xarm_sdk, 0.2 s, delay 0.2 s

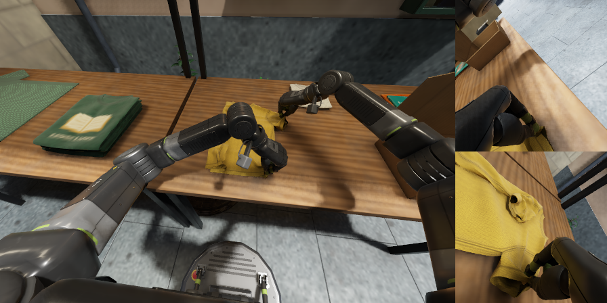R 672 -167 862, 17 -4 -98, 47 88 5, 0, tips 7 49 121, 21 47 124, 6 45 63, -10 43 56, -22 42 51. L 397 -91 849, 0 1 -100, 5 100 1, 0, tips 8 -45 124, 18 -46 124, 6 -45 64, -10 -43 56, -22 -42 50. Base. Camera 133 8 1292, 60 8 -79, 11 -99 -1
right.set_servo_cartesian([672.1, -166.7, 861.8, 177.3, 10.0, 151.2])
right.set_gripper_position(0)
right.move_thumb(7.3, 49.1, 121.2)
right.move_index(20.9, 47.4, 123.8)
right.move_middle(6.4, 45.3, 63.1)
right.move_ring(-10.0, 42.9, 55.8)
right.move_little(-22.0, 41.9, 50.7)
left.set_servo_cartesian([397.1, -91.0, 849.3, 179.6, 0.0, 177.3])
left.set_gripper_position(0)
left.move_thumb(7.6, -44.7, 124.1)
left.move_index(17.5, -45.9, 123.8)
left.move_middle(6.5, -45.5, 63.7)
left.move_ring(-9.8, -42.8, 55.9)
left.move_little(-21.8, -41.7, 50.5)
base.move(0.0, 0.0, 0.0)

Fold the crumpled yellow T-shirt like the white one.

right.set_servo_cartesian([671.4, -163.4, 871.5, 177.4, 10.3, 151.7])
right.move_thumb(16.3, 59.7, 117.4)
right.move_index(19.6, 36.9, 118.8)
right.move_middle(6.4, 45.5, 63.0)
right.move_ring(-10.1, 43.2, 55.7)
right.move_little(-21.3, 41.2, 51.2)
left.set_servo_cartesian([397.8, -88.5, 854.4, 180.3, 0.0, 177.3])
left.move_thumb(16.9, -63.4, 117.1)
left.move_index(20.5, -31.7, 116.8)
left.move_middle(6.5, -44.9, 63.3)
left.move_ring(-9.9, -43.1, 55.8)
left.move_little(-21.5, -41.7, 50.4)
base.move(0.0, -0.1, 0.0)
